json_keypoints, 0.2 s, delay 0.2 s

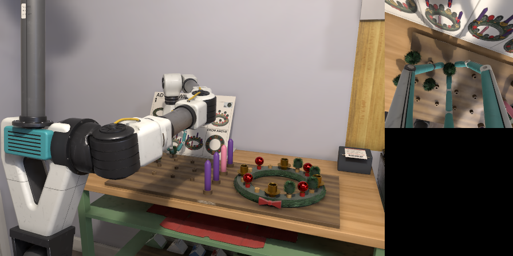R 714 -27 906, 0 0 -100, -19 -98 0, 33, tips 0 -21 198, 21 12 199, -20 12 199. Base. Camera -540 -656 1371, 89 38 -25, 39 -92 -1
{"arm": {"points": [714.6, -27.0, 1026.2, 719.6, -0.9, 906.2, 709.3, -52.8, 906.2], "thumb": [0.0, -21.1, 198.4], "index": [20.6, 12.0, 199.3], "middle": [-20.3, 12.2, 199.1]}, "base": [0.0, 0.0, 0.000]}

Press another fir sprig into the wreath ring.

{"arm": {"points": [715.7, -63.2, 1112.2, 718.8, -49.3, 991.5, 711.3, -86.5, 993.0], "thumb": [0.0, -3.4, 192.6], "index": [-3.2, -2.0, 189.8], "middle": [3.2, -2.0, 189.7]}}
